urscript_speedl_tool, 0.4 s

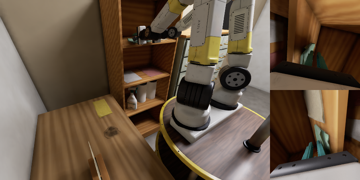R 73 146 1047, -72 19 67, 11 98 -17, 17. L -2 144 1003, -40 20 89, -10 -98 18, 17. Camera 1363, 1 53 85, 100 -1 0

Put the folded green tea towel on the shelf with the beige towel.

speedl(in_tool([-0.002, 0.003, -0.008, 0.24, 0.00, -0.06]), a=5) # right
rq_move(215) # right
speedl(in_tool([-0.001, -0.002, -0.014, -0.24, 0.00, 0.03]), a=5) # left
rq_move(216) # left
